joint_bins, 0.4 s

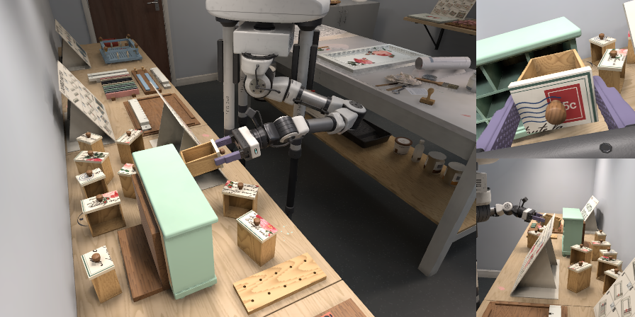R joints -95 74 91 138 65 27 36, 648 -49 209, 52 -83 -19, -85 -53 0, 74. Torso joints 657. Base. Camera 1406 208 718, -81 -20 -55, -24 97 0

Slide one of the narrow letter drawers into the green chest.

136 130 129 125 131 123 124 149 128 128 128 128
